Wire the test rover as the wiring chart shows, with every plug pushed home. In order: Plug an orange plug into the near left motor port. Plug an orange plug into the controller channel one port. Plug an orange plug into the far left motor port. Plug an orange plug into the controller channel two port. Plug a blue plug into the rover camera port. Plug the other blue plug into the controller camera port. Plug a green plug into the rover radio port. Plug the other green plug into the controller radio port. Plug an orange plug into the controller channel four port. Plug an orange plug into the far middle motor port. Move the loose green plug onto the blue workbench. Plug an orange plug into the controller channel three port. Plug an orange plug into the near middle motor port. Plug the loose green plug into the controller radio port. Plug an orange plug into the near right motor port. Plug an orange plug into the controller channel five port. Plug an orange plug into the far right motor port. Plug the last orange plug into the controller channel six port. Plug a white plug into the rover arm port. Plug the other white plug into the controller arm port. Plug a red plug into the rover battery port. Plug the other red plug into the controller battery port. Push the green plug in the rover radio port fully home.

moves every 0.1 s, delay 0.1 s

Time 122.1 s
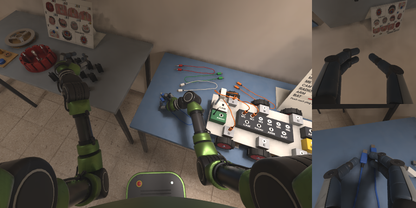C560 R512708376460564565566471569024t500479645i512520646m488521647e553655266 L410624385501527596409460512021t500520645i512482646m488481647e442656254 E499560

hold
Rt500501501i500496500m500496500
Rt500503501m500495500
Rt500504500i500495500
Rt500505500i500495500m500495500
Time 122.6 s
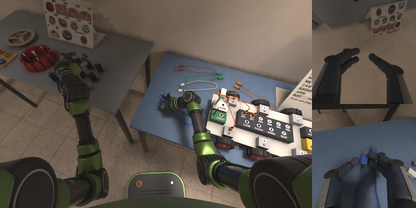C560 R511708376460564565566471569019t500481646i512518646m488517647e553655267 L410624385501527596409460512021t500520645i512482646m488481647e442656254 E499560

Rt500505500i500495500m500495500
Rt500504500i500495500m500495500
Rt500499500i500495500m500499500
Ri500495500m500500499
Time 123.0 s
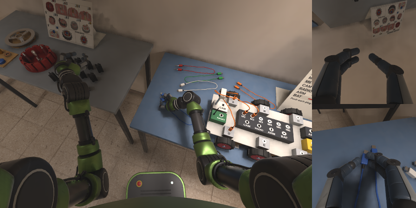C560 R511708376460564565566471569011t500485646i512512647m488514647e553655266 L410624385501527596409460512021t500520645i512482646m488481647e442656254 E499560

Ri500495500
Ri500495500
Ri500499500
R500499499t500510496i500494496m500492497
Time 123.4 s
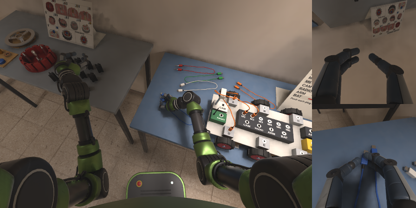C560 R511708376460564565566471569010t500484645i512507647m488515646e553655266 L410624385501527596409460512021t500520645i512482646m488481647e442656254 E499560

R500498499t500519491i500487493m500484494
R500495500t500522489i500485492m500482492
R500491500t500514494i500493497m500483494
R500485500t500509496i500498499m500483493
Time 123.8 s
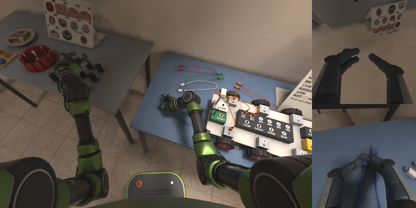C560 R511707376460564565566471569000t500490643i512498642m488516647e552655266 L410624385501527596409460512021t500520645i512482646m488481647e442656254 E499560

R501480499t500504499i500502501m500486495
R500477499
R500478500
R500484500t500507498
